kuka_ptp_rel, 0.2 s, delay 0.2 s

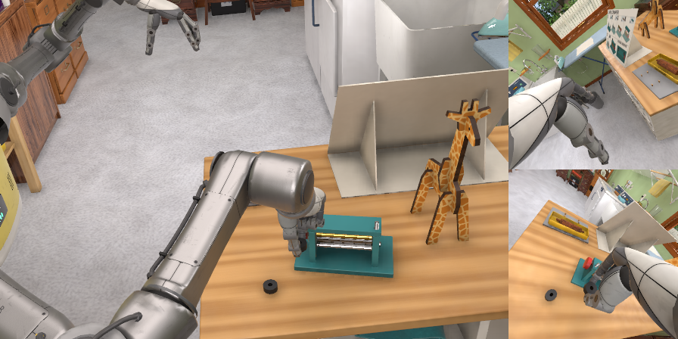R joints 60 60 -45 107 88 -67 -5, 661 -196 120, 0 -1 -100, 50 87 0, 12, tips 15 31 134, 17 69 135, 7 48 68, -11 46 60. L joints 15 82 22 129 82 -96 40, 490 463 266, 0 0 -100, -100 0 0, 104, tips 9 10 133, 25 -112 135, 6 -113 135, -11 -113 131. Torso joints 641. Camera 510 -903 758, 10 83 -55, 98 -17 -8

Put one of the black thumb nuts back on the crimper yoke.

R: PTP_REL {A1 2.26, A2 -2.11, A3 -0.28, A4 -4.24, A5 0.52, A6 -1.25, A7 -1.65}
R: GRIP(0.0)
